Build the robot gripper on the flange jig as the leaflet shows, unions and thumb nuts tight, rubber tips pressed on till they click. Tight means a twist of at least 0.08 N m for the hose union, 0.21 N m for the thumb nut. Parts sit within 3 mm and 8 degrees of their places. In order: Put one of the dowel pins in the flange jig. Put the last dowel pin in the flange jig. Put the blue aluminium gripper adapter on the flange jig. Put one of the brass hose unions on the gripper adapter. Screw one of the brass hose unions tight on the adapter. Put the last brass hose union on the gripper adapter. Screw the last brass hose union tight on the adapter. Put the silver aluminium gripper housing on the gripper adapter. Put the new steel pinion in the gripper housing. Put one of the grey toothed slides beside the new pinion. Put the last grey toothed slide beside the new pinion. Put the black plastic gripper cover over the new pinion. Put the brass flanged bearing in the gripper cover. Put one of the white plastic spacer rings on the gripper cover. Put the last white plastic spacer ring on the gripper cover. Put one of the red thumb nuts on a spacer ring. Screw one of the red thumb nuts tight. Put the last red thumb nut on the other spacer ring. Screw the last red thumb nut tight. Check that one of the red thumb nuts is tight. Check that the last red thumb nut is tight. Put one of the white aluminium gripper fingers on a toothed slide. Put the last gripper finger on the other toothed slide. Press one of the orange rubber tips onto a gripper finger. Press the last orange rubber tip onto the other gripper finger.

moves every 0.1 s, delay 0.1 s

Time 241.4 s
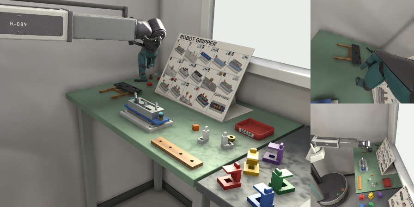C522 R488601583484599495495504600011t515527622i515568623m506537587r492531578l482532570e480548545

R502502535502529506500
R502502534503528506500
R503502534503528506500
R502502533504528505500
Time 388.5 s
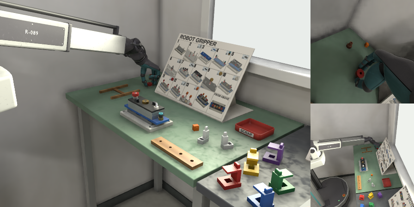C522 R497628633500600500580500560031t515525622i524571623m506571623r492532578l482532570e464572593

Rt500503500i500497500m500496500
Rt500503500i500497500m500496500
Rt500503500i500497500m500496500
Rt500504500i500497500m500496500
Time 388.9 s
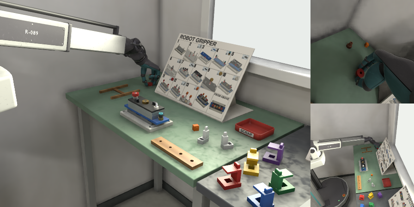C522 R497628633500600500580500560023t516528622i524567623m506566623r492532578l482532570e464572593

Rt500499500i500497500m501500500
Ri500497500
Ri499496500m500501500
Rt500507499i499499500m499496499r500499499l501500500
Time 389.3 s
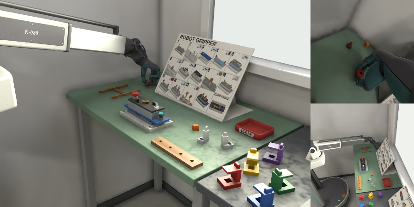C522 R497628633500600500580500560024t515526622i524564623m507566623r492532578l482532570e464572593

Rt501512497i499497499m499494498r500499496l501499496
Rt500509498i499498499m500495499l502499496
R500497499t500510497i499496499m500494498r500499496l502499496
R500491499t500511497i499495499m500493498r500499496l501499496
